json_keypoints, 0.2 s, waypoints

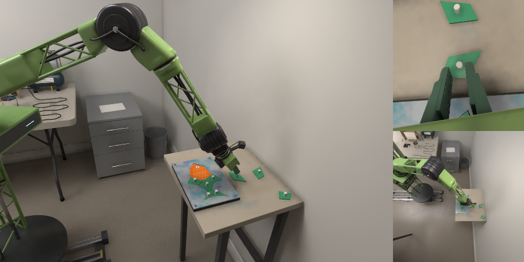R 1098 54 37, 49 29 -82, 50 -86 -1, 22. Base. Camera 932 -793 695, -1 87 -49, 100 5 6
{"arm": {"points": [1038.5, 19.3, 135.9, 1086.8, 72.6, 37.6, 1108.2, 36.1, 37.4]}, "base": [0.0, 0.0, 0.000]}

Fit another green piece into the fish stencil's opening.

{"arm": {"points": [1048.0, 24.8, 115.7, 1096.6, 78.1, 17.6, 1117.9, 41.5, 17.4]}, "base": [0.2, 0.0, 0.000]}
